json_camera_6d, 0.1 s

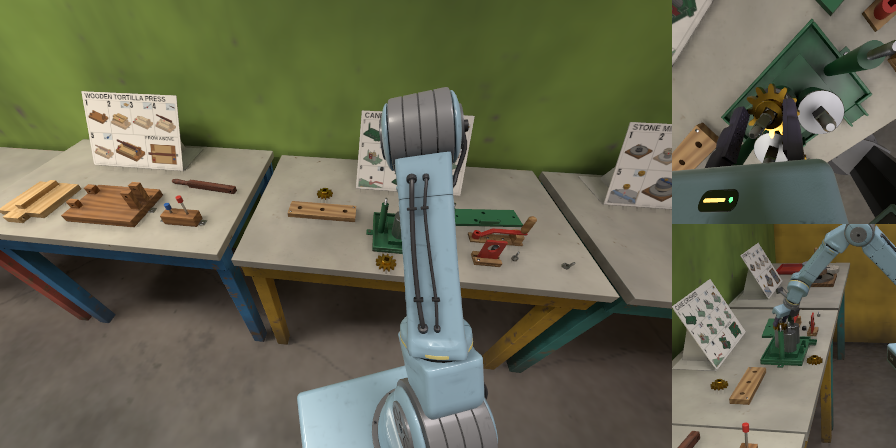R 275 -63 848, 32 32 89, 78 45 -44, 41. Base. Camera 696, 0 -70 -71
{"arm": {"position": [0.275, -0.063, 0.848], "rotation": [0.540, -0.835, 0.104, 0.776, 0.447, -0.445], "gripper": 0.041}, "base": [0.000, 0.000, 0.000]}

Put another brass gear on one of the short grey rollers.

{"arm": {"position": [0.271, -0.074, 0.826], "rotation": [0.537, -0.837, 0.105, 0.779, 0.445, -0.442], "gripper": 0.046}, "base": [0.000, 0.000, 0.000]}
